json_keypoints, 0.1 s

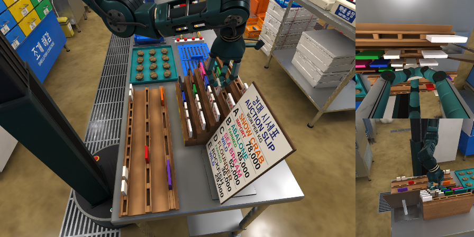R 470 -318 1027, -9 -4 -100, -79 -61 10, 2, tips 0 -7 151, 6 3 151, -13 8 153. Base. Camera 115 -682 1411, 31 58 -75, 87 -49 -3
{"arm": {"points": [480.5, -313.3, 1146.5, 478.5, -311.6, 1026.0, 460.9, -325.3, 1028.2], "thumb": [0.0, -6.5, 150.7], "index": [5.7, 3.3, 151.4], "middle": [-13.4, 7.7, 153.1]}, "base": [0.0, 0.0, 0.000]}

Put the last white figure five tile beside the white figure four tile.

{"arm": {"points": [506.4, -320.8, 1140.6, 509.4, -316.4, 1019.6, 484.2, -336.0, 1022.5], "thumb": [0.0, 9.5, 141.0], "index": [-16.0, -9.5, 134.7], "middle": [13.0, -7.9, 134.7]}, "base": [0.1, 0.1, 0.000]}
